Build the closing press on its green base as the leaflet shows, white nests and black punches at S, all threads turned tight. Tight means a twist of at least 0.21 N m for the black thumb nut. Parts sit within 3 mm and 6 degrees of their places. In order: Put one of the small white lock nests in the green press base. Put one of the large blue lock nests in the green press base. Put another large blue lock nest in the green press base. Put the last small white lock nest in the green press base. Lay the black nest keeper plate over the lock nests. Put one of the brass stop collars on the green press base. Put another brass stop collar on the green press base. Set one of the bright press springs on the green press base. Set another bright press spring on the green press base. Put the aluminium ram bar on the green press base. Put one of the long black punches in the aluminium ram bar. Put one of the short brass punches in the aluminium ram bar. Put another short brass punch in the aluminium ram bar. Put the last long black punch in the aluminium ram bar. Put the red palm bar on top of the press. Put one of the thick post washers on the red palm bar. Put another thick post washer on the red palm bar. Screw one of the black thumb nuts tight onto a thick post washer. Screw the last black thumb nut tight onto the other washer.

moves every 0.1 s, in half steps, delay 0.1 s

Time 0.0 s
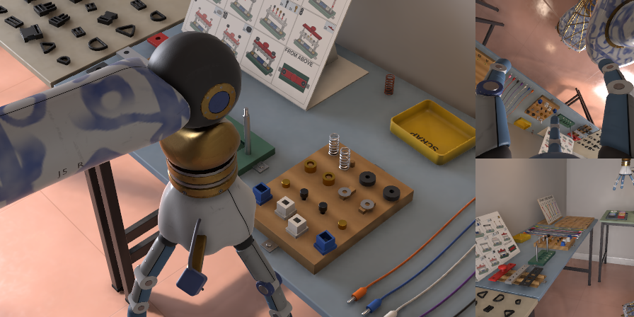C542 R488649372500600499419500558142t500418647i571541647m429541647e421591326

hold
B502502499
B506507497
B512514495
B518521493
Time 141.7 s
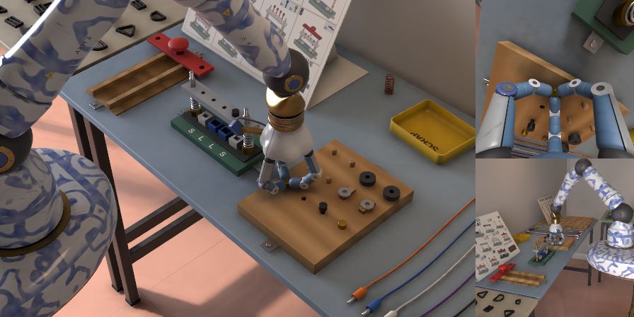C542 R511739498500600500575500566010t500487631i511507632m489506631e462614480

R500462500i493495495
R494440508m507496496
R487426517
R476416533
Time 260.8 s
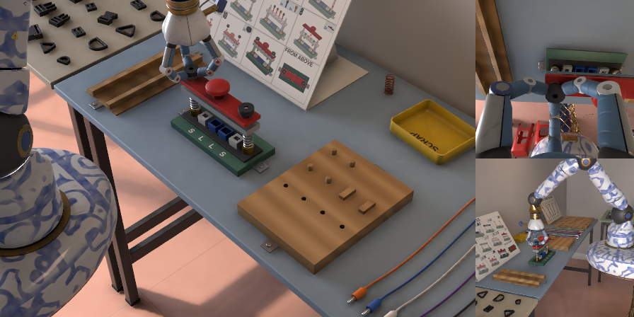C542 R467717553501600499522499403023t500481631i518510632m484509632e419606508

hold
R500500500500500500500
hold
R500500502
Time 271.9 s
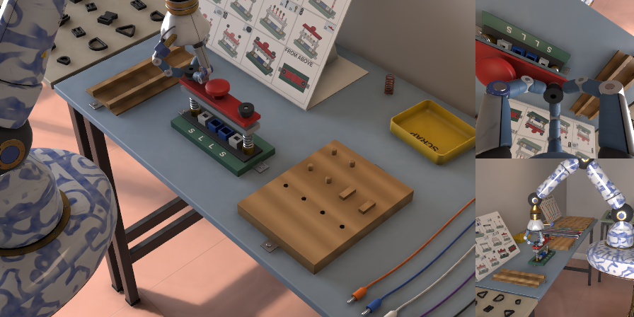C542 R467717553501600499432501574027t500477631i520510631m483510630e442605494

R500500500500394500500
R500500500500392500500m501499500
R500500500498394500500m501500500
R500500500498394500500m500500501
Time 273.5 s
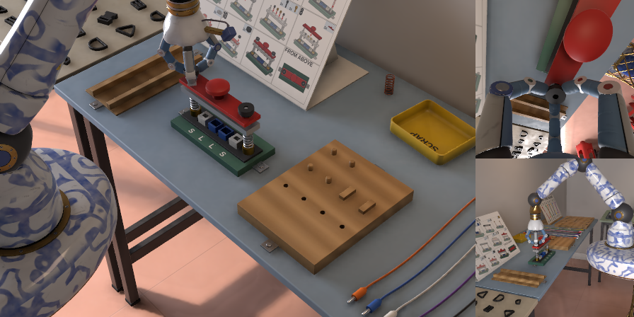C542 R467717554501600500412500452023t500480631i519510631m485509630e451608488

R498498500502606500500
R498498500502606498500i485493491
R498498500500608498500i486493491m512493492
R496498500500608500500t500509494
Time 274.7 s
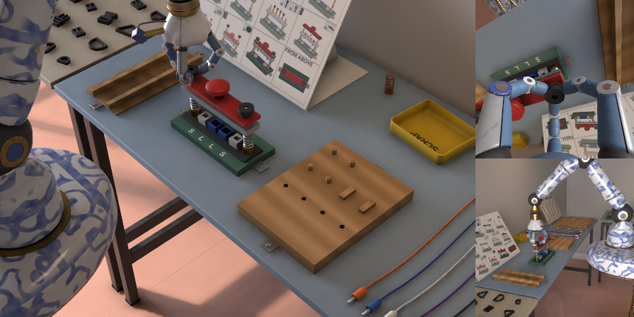C542 R468717553501600499537500593023t500480631i517509631m483508631e435604498

R498498504500606500500
R496498504502608498500
R496498504502608498500i489495493
R498498504500606500500
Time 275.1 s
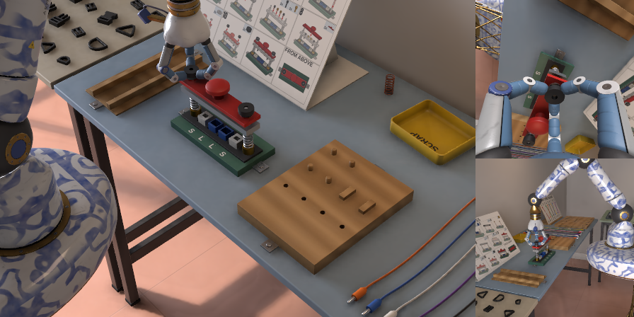C542 R468718553501600499592499539023t500480631i517509631m483509631e430604501

R498498504500606500500
R498498504502606498500
R498498504502608498500
R498498504502608500500
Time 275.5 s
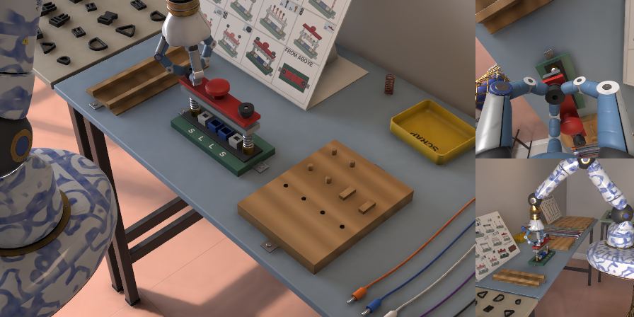C542 R467718553501600499593499463023t500481630i517510631m483510631e425604505

R498498504500606500500t500507496m512491491
R500498502500606500500
R498498502500600498500
R498498502500564498500
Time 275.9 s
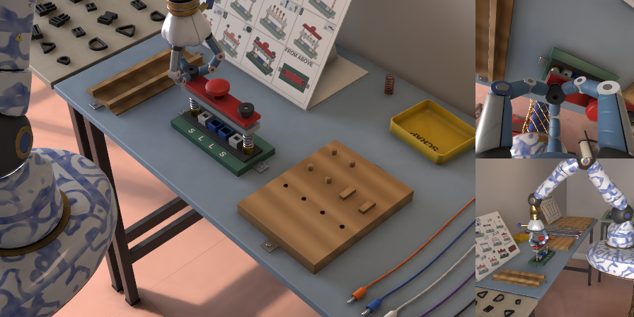C542 R467718553500600499548499412023t500481631i518510631m483509631e422605507

Ri489494493m512492492
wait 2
Rt500504498i494497497m506496496
Rt500499500i499500500m500499500
R500498502500496500500i501500500m499500500
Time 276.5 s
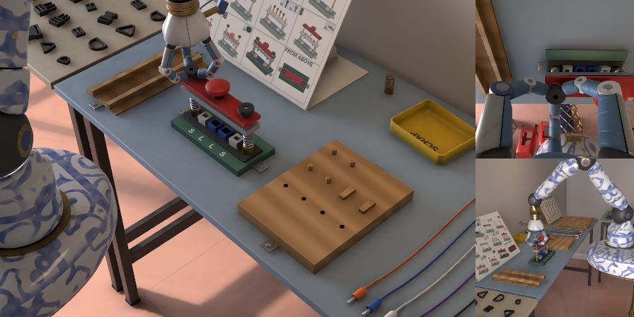C542 R467718553501600499522499402023t500481631i518510632m483510631e420606509

R500498502500488500500t500498500i501500500m499500500
R500500502500454500500i501500499m499500499
R500500500500416500500
R500500500498396500500t500499500
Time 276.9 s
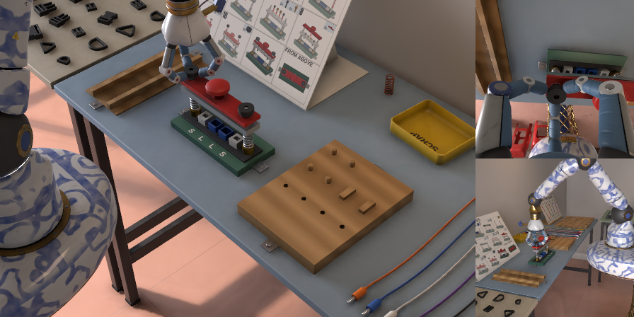C542 R467717554501600499535499406027t500479631i520511632m481510632e421606508

R500500498498392500500
R500500500498392502500
R500500500498394502500m502501500
R502500500500392500500
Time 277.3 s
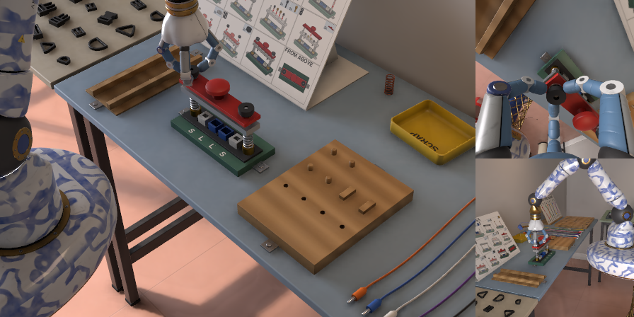C542 R467717553501600499591499458029t500478631i520511632m480510631e425604505

R500498500500394500500m502501499
R502498500498392502500m503501499
R500500502498392502500
R500502500498394500500m503500499
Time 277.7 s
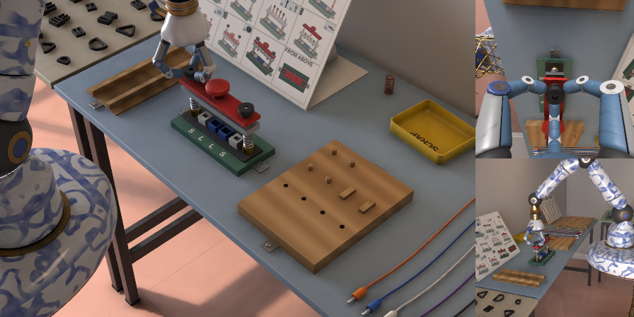C542 R467717553501600499590500543029t500478631i520511632m481511631e431604500

R500500500498394500500
R500500500498392502500m503500499
R500500500498392502500
R500500500500394500500m502499499
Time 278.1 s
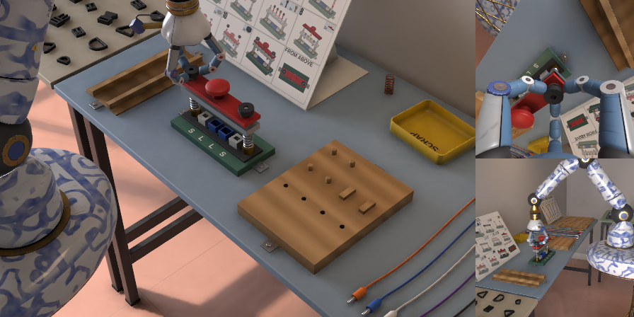C542 R467717553501600499533501594029t500478631i520511632m482512631e436604498

R500500500500394500500t500500499
R500500500498394500500t500501499
R500500500498392500500m501499500
R500500502498394502500
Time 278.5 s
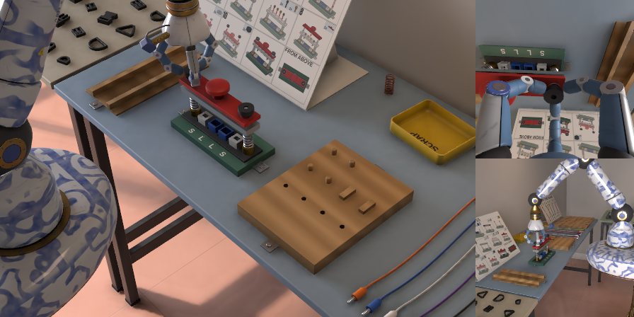C542 R467717553501600499466501594029t500477631i520511632m482511631e440604495

R500500500498394502500
R500500500498392500500m499500500
R498500500500392500500
R498500500500392500500t500502499
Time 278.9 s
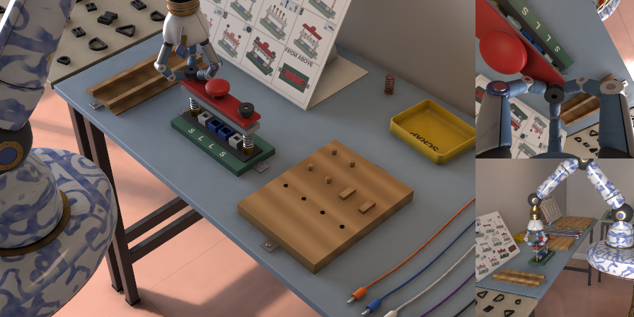C542 R467717553501600499410501543028t500477631i520511632m482510631e445606492

R500500500498394500500
R500500500498394500500
R500500500498394502500
R498500498498394502500t500501500i499500500
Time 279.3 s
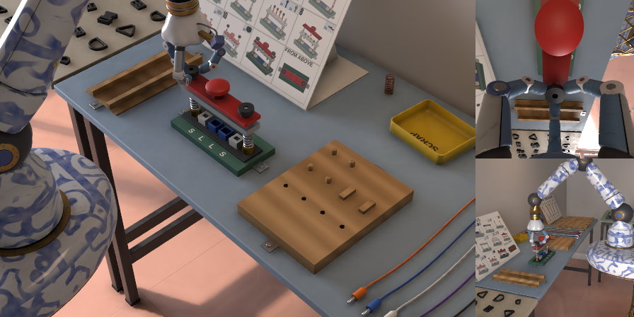C542 R467717554501600499406501466028t500478630i520511632m482511631e450608489

R500500500500400500500t500498502i498500501m500500502
R500500500500436500500t500501501i497498499m502499500
Rt500509496i487491491m512493492
Rt500517490i478487482m521488483
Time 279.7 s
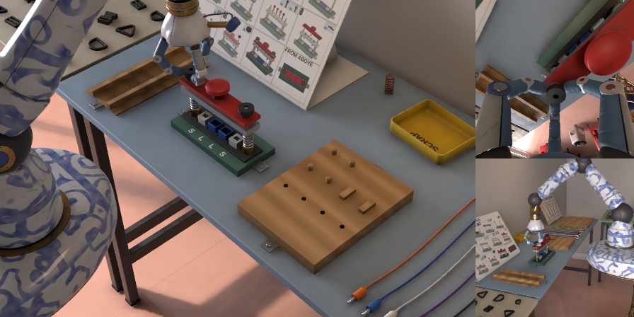C542 R467717553501600499446500416028t500478631i520512632m482511632e455610486

R500498500500510500500t500513492i482489486m517490487
R500498500500546500500t500510495i485492490m513493492
R500498500502586500500t500509495i486492491m511494493
R498498500502604500500m512494492
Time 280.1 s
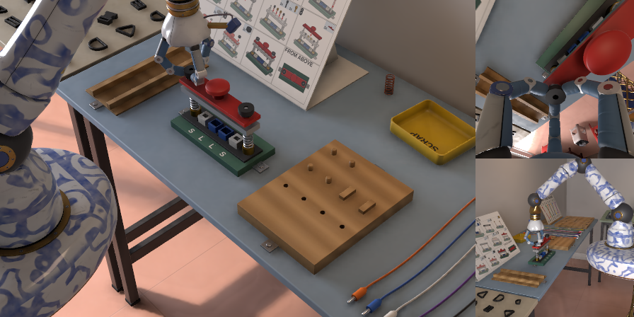C542 R467718553501600499430500429022t500481631i518510631m485509630e453609487

R498498500502606500500t500510494i485491490m513493491
R498498500500608500500t500511493i484491489m514492490
R498498500500608498500
R498498500500606498500i484492490m513493491
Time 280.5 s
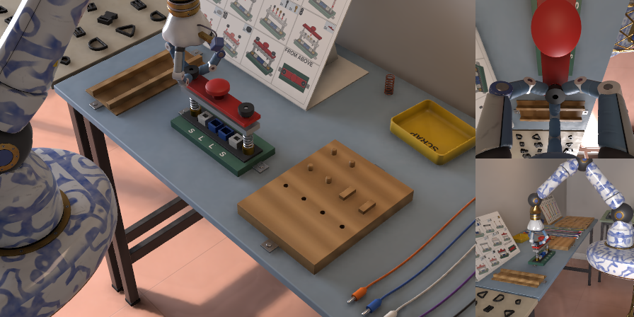C542 R468718553500600500401500489022t500480631i518510631m485509630e449607490

R498498500502608500500i485493490
R498498500502608500500
R496498502500608500500t500510494i486493491m512494492
R496498502500606500500
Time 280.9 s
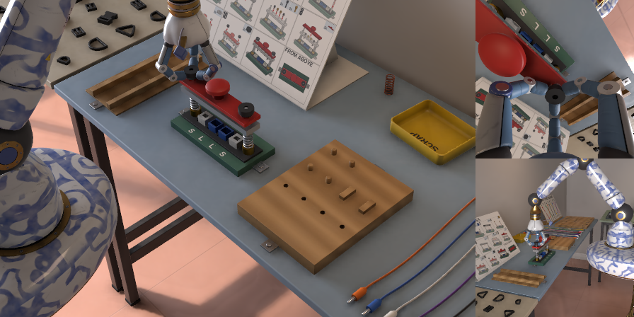C542 R468718553501600499429501570022t500480631i518510631m484508630e442605494

R496498502502606500500
R496498502502606498500
R496498502500608498500i487493492
R496498504500608500500
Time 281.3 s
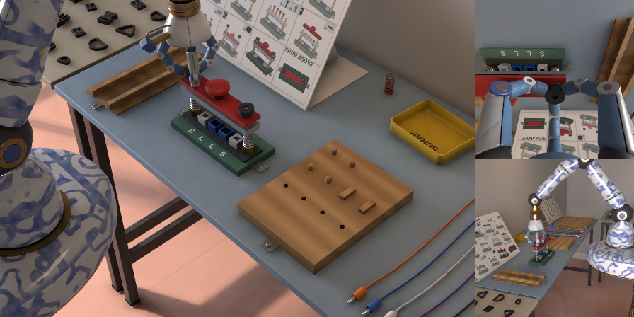C542 R468718553501600499499501600023t500480631i517510631m484508631e437604497

R498498504502606500500
R498498504502606498500i488494492
R498498504502606498500
R498498504502608500500
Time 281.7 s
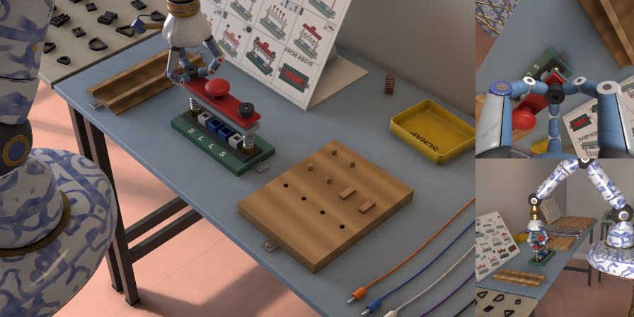C542 R468718553501600499562500578023t500480631i517510631m483509631e434604499

R498498504502608500500
R498498504500608500500
R498498504500606498500
R498498504500606498500
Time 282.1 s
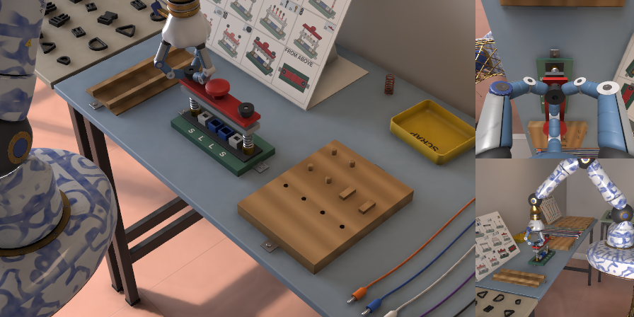C542 R467718553500600499600500501023t500481631i517511631m483509631e428604503

R498498504502606498500
R500498504502608500500
R500498502502608500500
R500498502500606500500
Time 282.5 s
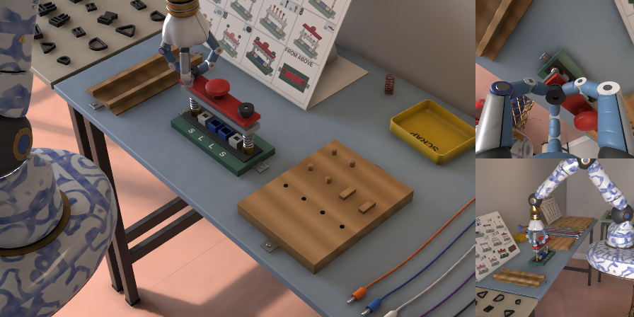C542 R467718553500600500571500430023t500481631i517511631m483510631e423605506

R498498502500598498500t500508495i489493493m512494492
R500498502500564498500
hold
Ri488493492
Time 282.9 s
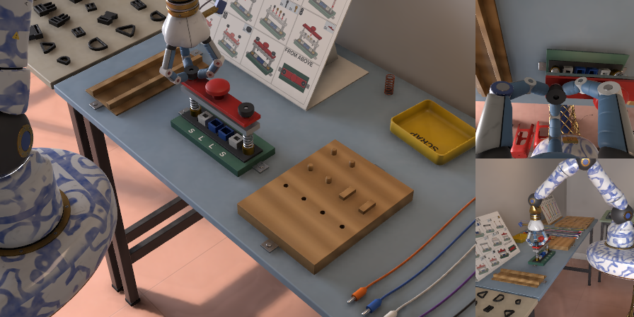C542 R467718553501600499522499402023t500481631i518511632m484510631e420606509

Rt500507495
Rt500506496i491494494m509495494
Rt500502499i497498498m503498498
Rt500499500i500500501m499500500
R500498502500496500500t500499500i501500500m499500500
R500498500500488500500t500498500i501500500m499501500
R500500500500454502500i501500499
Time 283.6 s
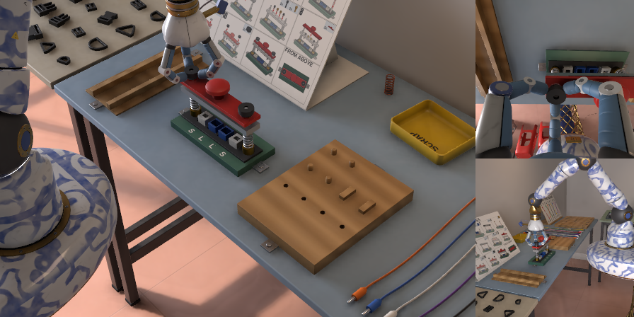C542 R467718554501600499524499403027t500480631i519512633m482511631e420606508

R500500500498416502500
R500500500498396500500m500500499
R500500500500394500500
R500500498500394500500
